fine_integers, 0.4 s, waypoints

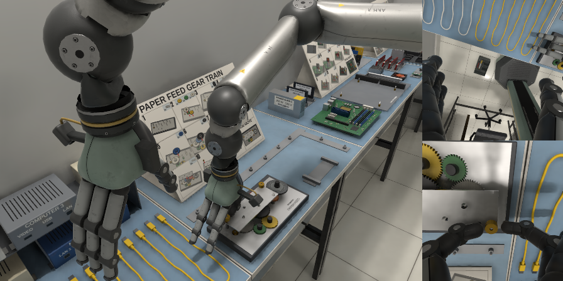R 481 81 854, 0 0 -100, 14 99 0, 21, tips 0 -21 129, 23 97 133, 0 18 130, -23 98 133. L 474 341 1120, 0 0 -100, 0 -100 0, 126, tips 0 76 145, 23 -74 147, 0 -74 147, -23 -74 147. Base. Camera 233 533 1426, 44 -71 -55, -87 -49 -5
48132,8076,85408,-2177,-31318,-75,2130,0,-2086,12885,2303,9743,13310,0,1814,13033,-2303,9835,13302,47408,34123,111974,31398,4,-31,12610,0,7574,14486,2303,-7408,14653,0,-7408,14653,-2303,-7408,14653,0,0,0

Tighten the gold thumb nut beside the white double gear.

47976,8104,85440,6791,-30615,-20,2124,0,-2122,12898,2303,10243,12910,0,1857,13029,-2303,10234,12902,47409,34132,111968,31407,4,-38,12610,0,7575,14486,2303,-7410,14652,0,-7410,14652,-2303,-7410,14652,-3,-2,0
